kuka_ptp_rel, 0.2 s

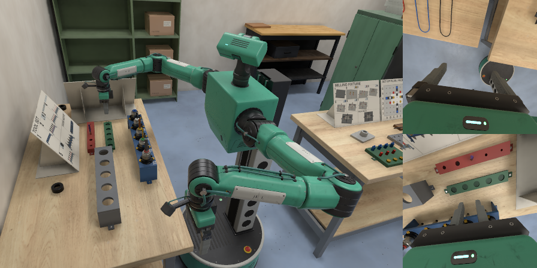R joints 89 58 -87 90 -90 93 -143, 624 -399 196, -1 0 -100, -9 -100 0, 28. L joints 8 99 3 108 103 -98 18, 437 548 306, 0 0 -100, 0 -100 0, 110. Torso joints 631. Base. Camera 640 979 960, -33 -76 -56, -94 34 9

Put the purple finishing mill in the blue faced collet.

R: PTP_REL {A1 -1.08, A2 -4.80, A3 -0.01, A4 -10.95, A5 -0.85, A6 -1.14, A7 -5.03}
L: PTP_REL {A1 0.13, A2 -0.04, A3 -0.06, A4 0.01, A5 -0.01, A6 -0.06, A7 0.01}
